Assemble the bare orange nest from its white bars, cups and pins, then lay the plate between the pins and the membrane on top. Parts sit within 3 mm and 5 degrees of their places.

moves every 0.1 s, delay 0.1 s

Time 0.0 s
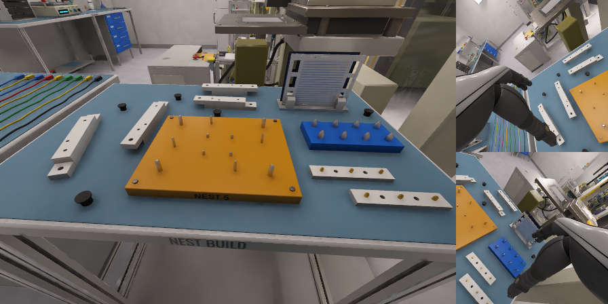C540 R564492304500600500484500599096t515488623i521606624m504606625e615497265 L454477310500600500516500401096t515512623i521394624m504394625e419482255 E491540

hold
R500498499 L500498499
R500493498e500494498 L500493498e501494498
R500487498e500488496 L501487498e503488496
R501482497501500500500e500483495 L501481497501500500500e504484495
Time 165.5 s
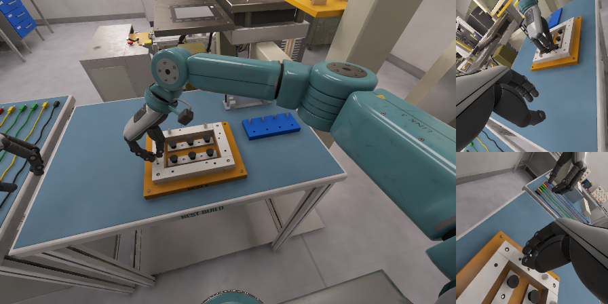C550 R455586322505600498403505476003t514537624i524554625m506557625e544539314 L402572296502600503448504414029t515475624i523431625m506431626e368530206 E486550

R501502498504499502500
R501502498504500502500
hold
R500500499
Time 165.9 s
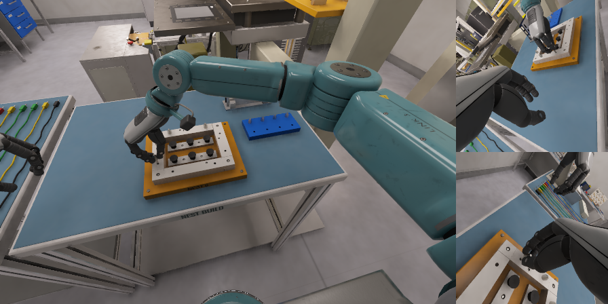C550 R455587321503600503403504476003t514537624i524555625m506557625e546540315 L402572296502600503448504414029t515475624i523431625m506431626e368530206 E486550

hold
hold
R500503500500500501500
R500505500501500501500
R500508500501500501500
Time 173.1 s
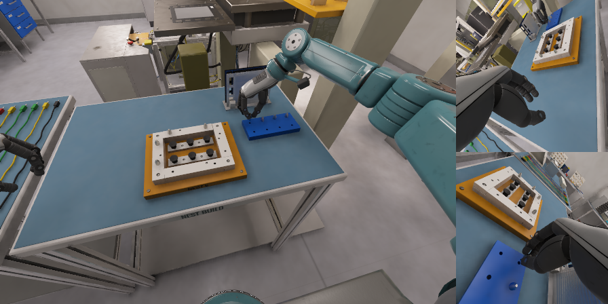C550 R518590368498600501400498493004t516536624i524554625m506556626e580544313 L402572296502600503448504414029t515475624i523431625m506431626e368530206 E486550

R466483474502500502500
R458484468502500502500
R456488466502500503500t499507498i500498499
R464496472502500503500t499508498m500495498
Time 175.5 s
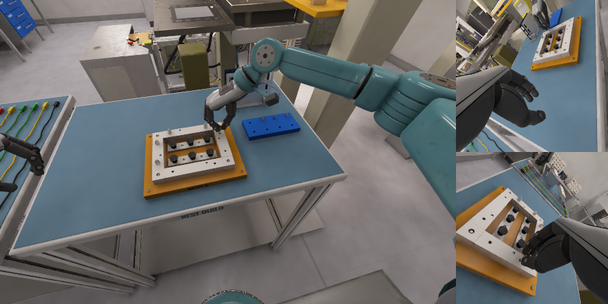C550 R495588350494600505400495492003t515537624i524554625m507556626e581543313 L402572296502600503448504414029t515475624i523431625m506431626e368530206 E486550

R501507500
R501508499
R500508499
R500506499
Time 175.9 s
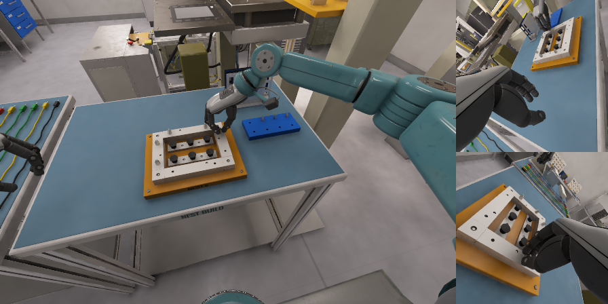C550 R495591349494600505400495492003t515537624i524554625m507556626e581545312 L402572296502600503448504414029t515475624i523431625m506431626e368530206 E486550

R500504499
hold
hold
R500500500t498506499i500499500m500495498
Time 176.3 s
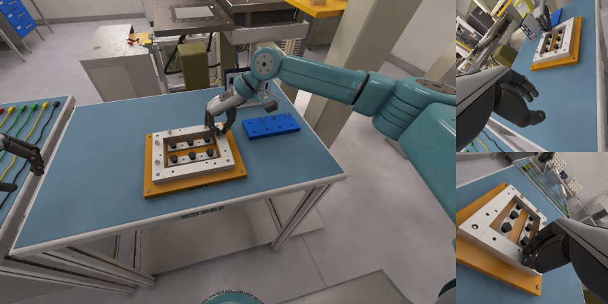C550 R495591349494600505400495492003t515537624i524554625m507556626e581545312 L402572296502600503448504414029t515475624i523431625m506431626e368530206 E486550

R500499500t500502499m500498499
Rt500499500i500501500m500501500
Rt500499500i500502500m500501500
Rt500498500i500503500m500502500
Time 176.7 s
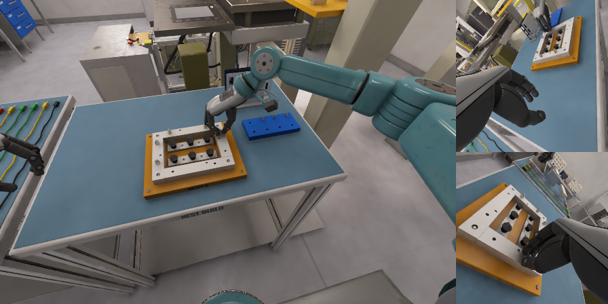C550 R495591349494600505400495492006t515535625i524555625m507558626e581545312 L402572296502600503448504414029t515475624i523431625m506431626e368530206 E486550

R501499500t500498500i500503500m500502500
R501495500t500495500i500506500m500506499
R501489502t500494499i500507500m500507499
R505479505499501499500t500495500i500506501
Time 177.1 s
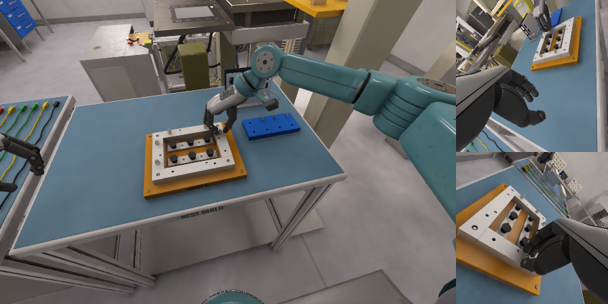C550 R496589350494600505400495492016t515531624i524561625m507563625e581544312 L402572296502600503448504414029t515475624i523431625m506431626e368530206 E486550

R513471509499503499500m500502500
R528476519499505499500t500499500i500502500
R542487528498506499500e515489496
R549496532498506499500
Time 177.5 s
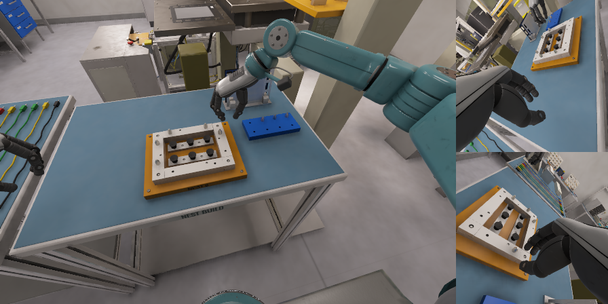C550 R507580357496600503400496499022t515528624i524565625m507565625e585539312 L402572296502600503448504414029t515475624i523431625m506431626e368530206 E486550

R549502532499506499500
R547513530498506498500
R544521528498506498500
R530526519499505499500
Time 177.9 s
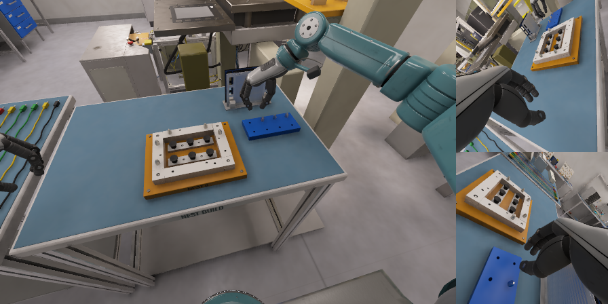C550 R525583369497600501400497507022t515528624i524565625m507565625e588540311 L402572296502600503448504414029t515475624i523431625m506431626e368530206 E486550

R516525510
R506516504
hold
R500501500
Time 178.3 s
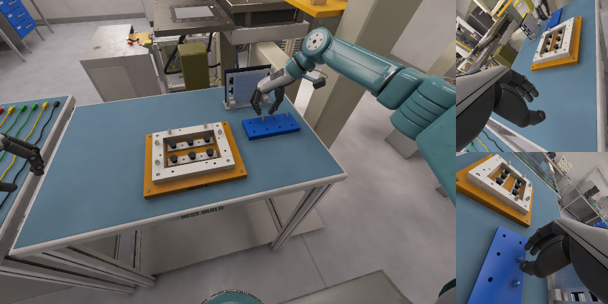C550 R531591373498600500401498510022t515528624i524565625m507565625e588544310 L402572296502600503448504414029t515475624i523431625m506431626e368530206 E486550

hold
R500502499
R499509499500501500500
R498516498
R498517498
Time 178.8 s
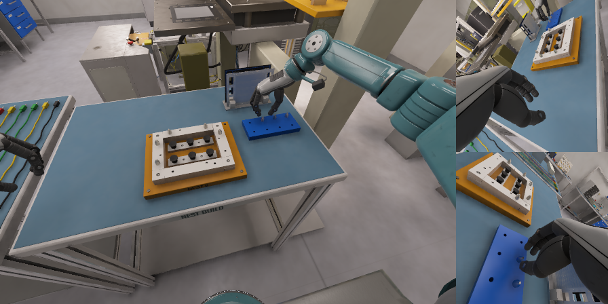C550 R531594372498600500401498511022t515528624i524565625m507565625e588546310 L402572296502600503448504414029t515475624i523431625m506431626e368530206 E486550

R499514499
R500507500
hold
hold
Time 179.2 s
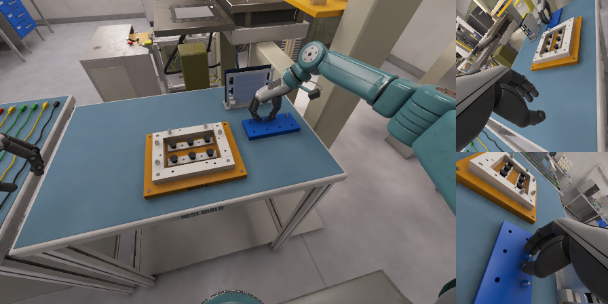C550 R531598372498600501401498511022t515528624i524565625m507565625e588547310 L402572296502600503448504414029t515475624i523431625m506431626e368530206 E486550

Rt500502500i500498500m500497500
Rt500505500i500496500m500495500
Ri500496500m500495500
Rt500505500i500496500m500495500
Rt500505500i500496500m500495500
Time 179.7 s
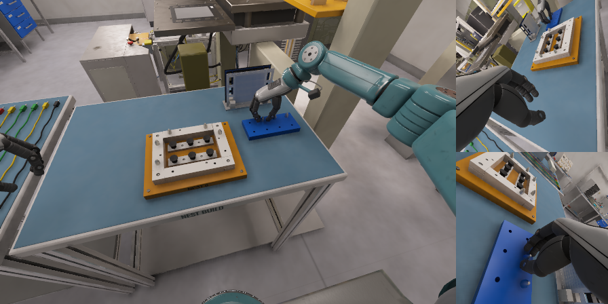C550 R531598372498600501401498511014t515531624i524561625m507560625e588547310 L402572296502600503448504414029t515475624i523431625m506431626e368530206 E486550

Rt500505500i500496500m500495500
Rt500505500i500495500m500495500
Rt500506500i500495500m500499500
Rt500501499i500495500
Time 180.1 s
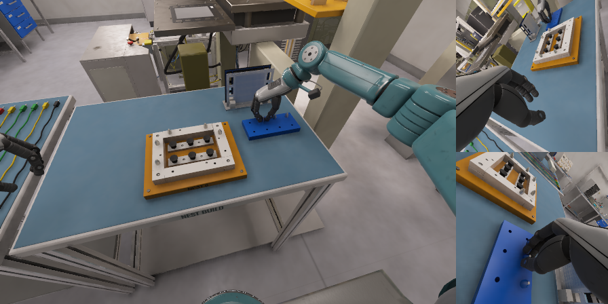C550 R531598372498600501401498511007t515534625i524557625m507556626e588547310 L402572296502600503448504414029t515475624i523431625m506431626e368530206 E486550

Rt500503499i499497500m499497499
Rt500507498i499499499m499494498
Rt501511497i499499498
Rt501510497m500495498
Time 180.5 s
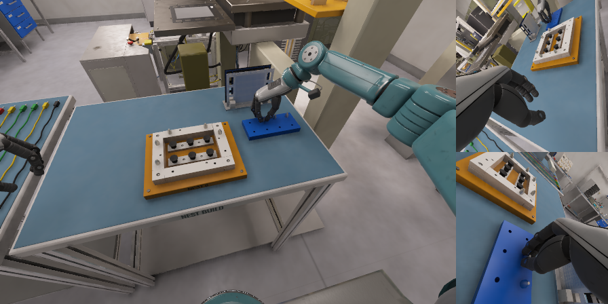C550 R531598372498600501401498511004t515535625i524554625m506555626e588547310 L402572296502600503448504414029t515475624i523431625m506431626e368530206 E486550

Ri499498499
R500501499t500508498
R500499499e501495501
R500496500
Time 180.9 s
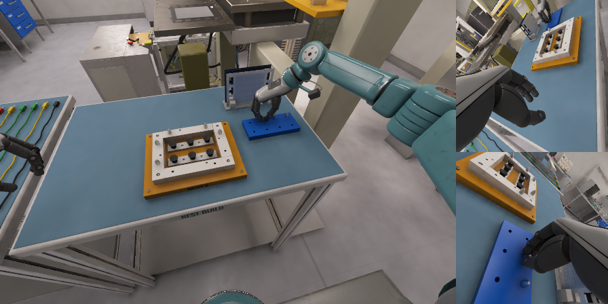C550 R531598372498600501401498511003t516536625i523554625m507555626e588547310 L402572296502600503448504414029t515475624i523431625m506431626e368530206 E486550

R500492500
R500487500
R500485500
R499490500
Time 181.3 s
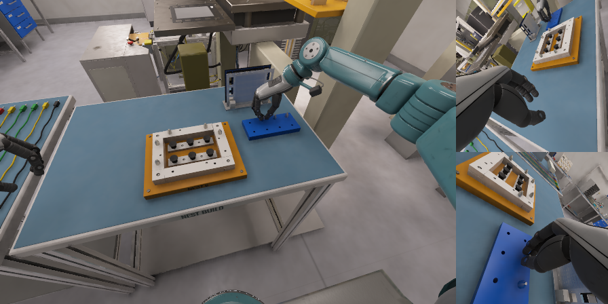C550 R531594372498600500401498511004t516536625i523554625m507555626e589544310 L402572296502600503448504414029t515475624i523431625m506431626e368530206 E486550

hold
R500500500
Rt498508497
R499498498
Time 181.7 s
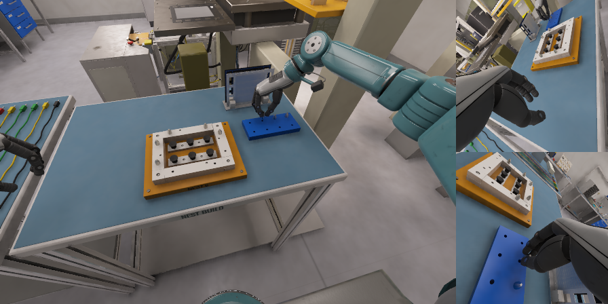C550 R531592372498600500401498511003t516536625i523554625m507555626e589544310 L402572296502600503448504414029t515475624i523431625m506431626e368530206 E486550

R493490492
R486482483
R476480469501500499500
R466482457
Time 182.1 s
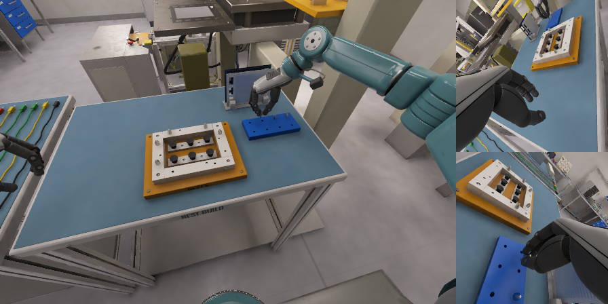C550 R527587367498600501401498511003t515536624i523554625m507555626e591542309 L402572296502600503448504414029t515475624i523431625m506431626e368530206 E486550

R461486451501500500500
R460490450e504492499
R459495450e498492502
R461501452500499501500
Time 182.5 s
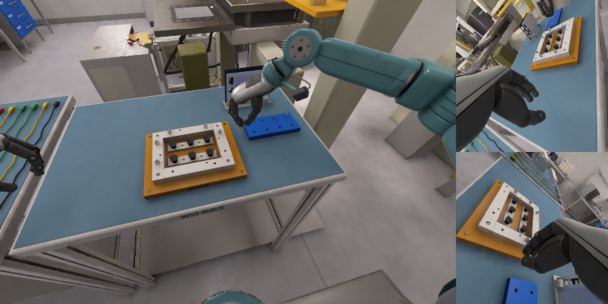C550 R510582346499600503401499511003t515536624i523554625m507555626e595539307 L402572296502600503448504414029t515475624i523431625m506431626e368530206 E486550

R471510464501499501500
R483516477
R493512489
R498504496
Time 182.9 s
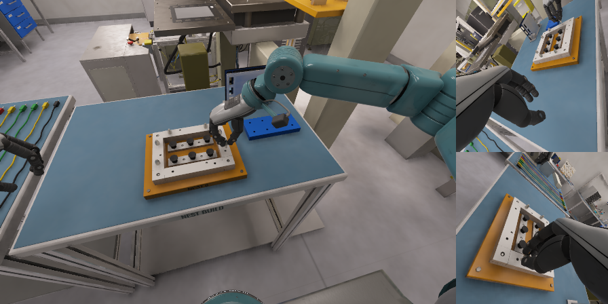C550 R499586332499600504401498510003t515536624i523554625m507555626e592540309 L402572296502600503448504414029t515475624i523431625m506431626e368530206 E486550

hold
hold
R501503501501500502500
R501507501502500503500t498507498i500498500m499494497
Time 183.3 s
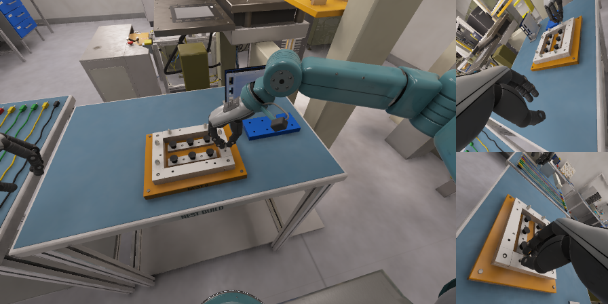C550 R499587332498600504401498510003t515536624i523554625m507555626e593540309 L402572296502600503448504414029t515475624i523431625m506431626e368530206 E486550

R501509500
R501509500
R501508500
R501506500
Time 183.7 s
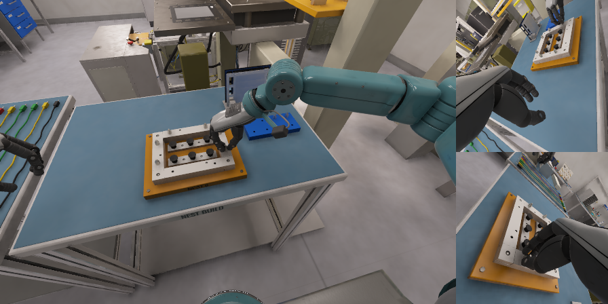C550 R500591332496600505401495510003t515536624i524554625m506555626e594543308 L402572296502600503448504414029t515475624i523431625m506431626e368530206 E486550

hold
R500501500
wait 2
R500499500t499504499i500499499m500497498
Rt501500500i500499500m500499500
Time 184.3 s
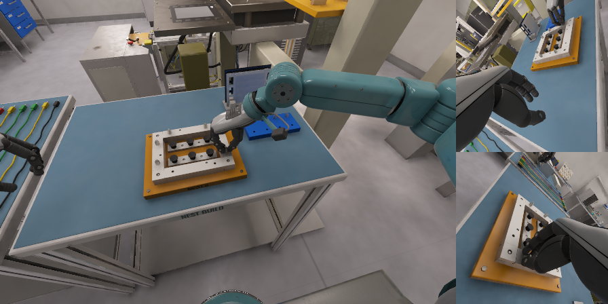C550 R500591332496600505401495510003t515536624i524554625m506555626e594543307 L402572296502600503448504414029t515475624i523431625m506431626e368530206 E486550

Rt500499500i500501500m500501500
R500499500t500498500i500502500m500502500
Rt499498500i500503500m500502500
R500499500t500497500i500504500m500503500
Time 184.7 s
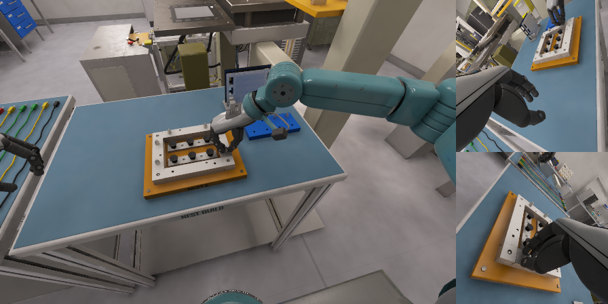C550 R500591332496600505401495510007t515534625i524555625m506557626e594543307 L402572296502600503448504414029t515475624i523431625m506431626e368530206 E486550

R500496500t500493499i500509500m500508499
R501491501t500495499
R505481504t500497500
R511475509
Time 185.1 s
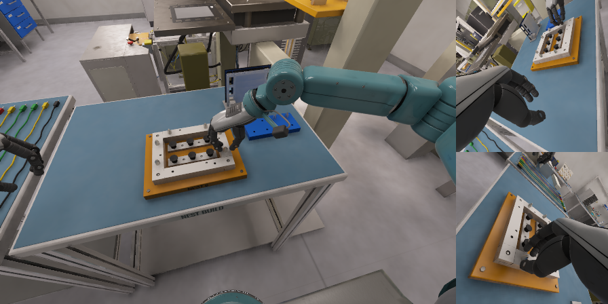C550 R500588332496600505401495510021t515529624i524564625m506565625e595541307 L402572296502600503448504414029t515475624i523431625m506431626e368530206 E486550

R524482523499500499500
R536494536498500499500e513495493
R542502543
R542504545499500499500
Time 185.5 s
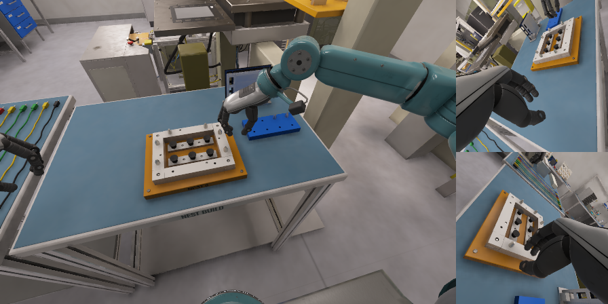C550 R512582344496600504401496510022t515528624i524565625m506565625e599539305 L402572296502600503448504414029t515475624i523431625m506431626e368530206 E486550

R542505544498500499500
R542506543
R542508544499500499500
R541512542
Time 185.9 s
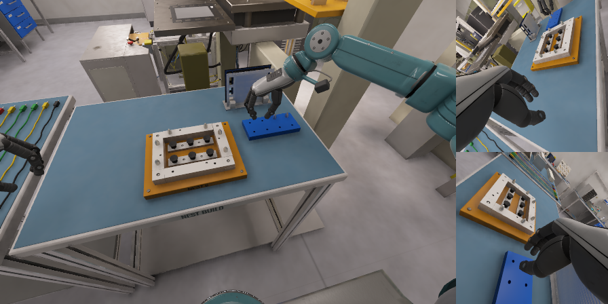C550 R528584360496600502401496510022t515528625i524565625m506565625e598541305 L402572296502600503448504414029t515475624i523431625m506431626e368530206 E486550

R531516531499500498500
R519518519
R509512509
hold
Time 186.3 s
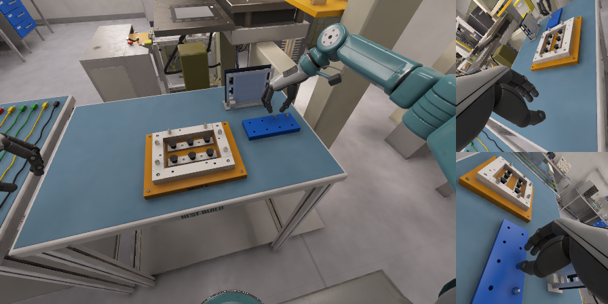C550 R541590374498600500401498510022t515528625i524565625m506565625e591543309 L402572296502600503449504414029t515475624i523431625m506431626e368530206 E486550

hold
hold
hold
R500509502
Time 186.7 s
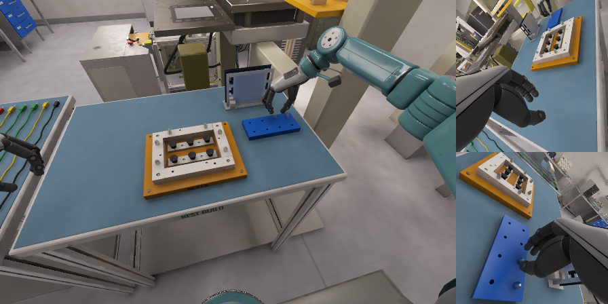C550 R542591374498600500401498510022t515528625i524565625m506565625e591543309 L402572296502600503448504414029t515475624i523431625m506431626e368530206 E486550

R500517503500501500500e496504501
R500518501
R501513500
hold
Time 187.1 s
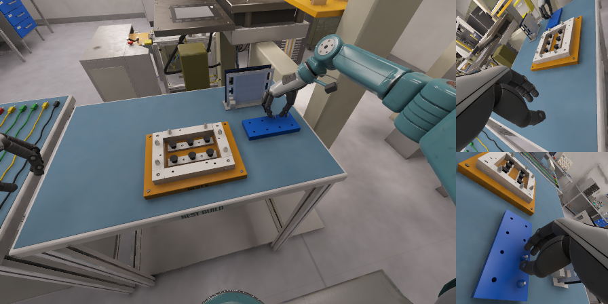C550 R542597375498600500401498511022t515528625i524565625m506565625e590545309 L402572296502600503448504414029t515475624i523431625m506431626e368530206 E486550

R500503500
hold
hold
Rt500506500i500496500m501495500
hold
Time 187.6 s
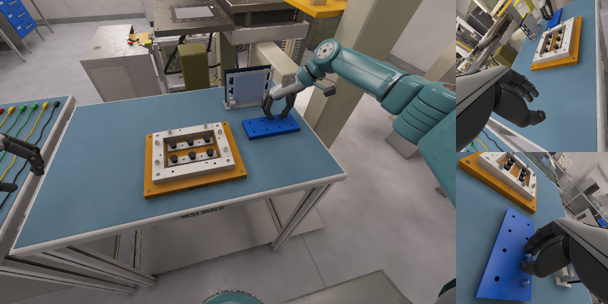C550 R542598375498600500401498511022t515528624i524565625m506565625e590546309 L402572296502600503448504414029t515475624i523431625m506431626e368530206 E486550

Rt500506500i500495500m500495500
Rt500506500i500495500m500495500
Rt500506500i500495500m500495500
Rt500507499i500495500m500495500
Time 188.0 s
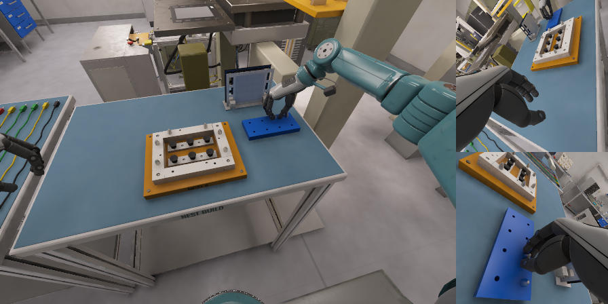C550 R542598375499600500401499511008t515534625i524558625m507558625e590546309 L402572296502600503448504414029t515475624i523431625m506431626e368530206 E486550

Rt500507499i500495500m500495500
Rt500504499i499499500m500499500
R500502500t501507497i499498498m500498498
Rt501509497i499497498m499497498
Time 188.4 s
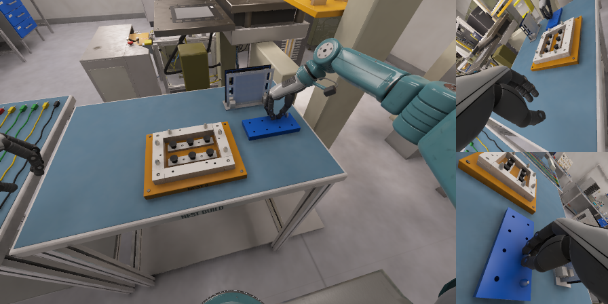C550 R542598375499600500401499511005t515536625i524556626m507556626e590546309 L402572296502600503448504414029t515475624i523431625m506431626e368530206 E486550

hold
Ri499496499
hold
hold
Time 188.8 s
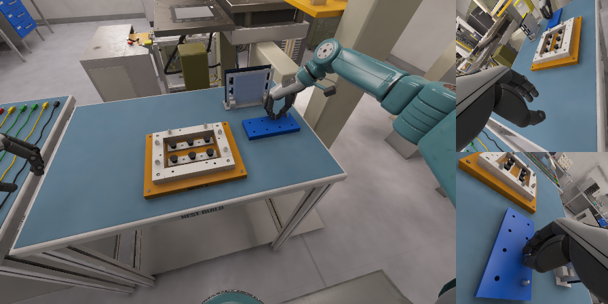C550 R542598375498600500401498511003t515538624i524556626m506555625e590546309 L402572296502600503448504414029t515475624i523431625m506431626e368530206 E486550

R500500500
R500499500
R500496500
R499491500
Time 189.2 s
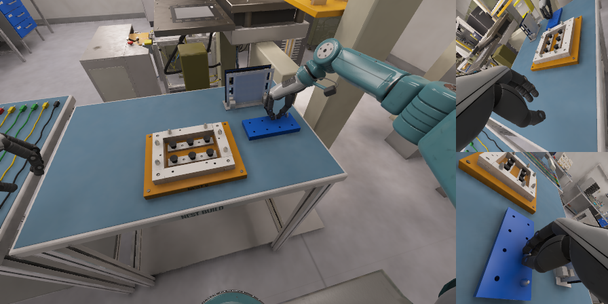C550 R542598375498600500401498511003t515538624i524557626m506555625e590545309 L402572296502600503448504414029t515475624i523431625m506431626e368530206 E486550

R499486499
R500485499
R500489500
hold
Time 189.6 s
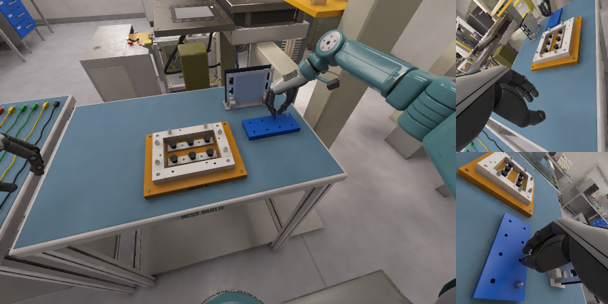C550 R542592375498600500401498511003t515538624i524557626m506555625e591544309 L402572296502600503448504414029t515475624i523431625m506431626e368530206 E486550

hold
hold
R490493492500499500500
R478486482500497501500t500506498i499495498
R464484472500497501500e510494496
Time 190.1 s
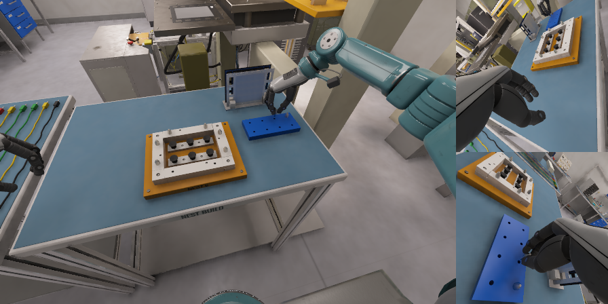C550 R540591374498600500401498510003t515538624i524557626m506555625e591543309 L402572296502600503448504414029t515475624i523431625m506431626e368530206 E486550

R455488465500497501500e508493497
R450490460500497501500
R450492459499497501500
R450493459499497501500
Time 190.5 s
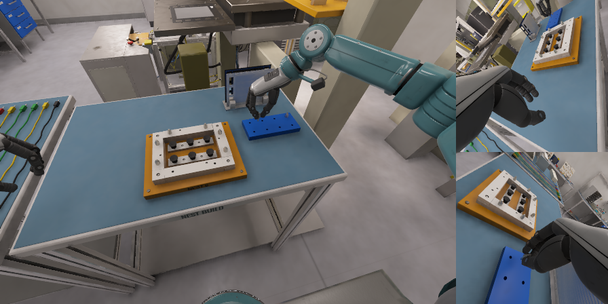C550 R520585357497600501400497505003t515537624i524556625m506555625e594541308 L402572296502600503448504414029t515475624i523431625m506431626e368530206 E486550

R449495460499497501500
R449496460500496501500e481496509
R450496460500496501500e478495509
R450497459499497501500e475496509
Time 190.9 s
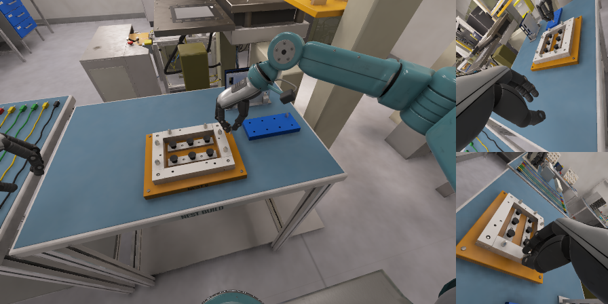C550 R498583340497600500400497500003t515537624i524556625m506555625e586539311 L402572296502600503448504414029t515475624i523431625m506431626e368530206 E486550

R450498459499497501500e469497510
R450501459500497501500e465499509
R451504462500497502500e462501507
R461510470500497501500
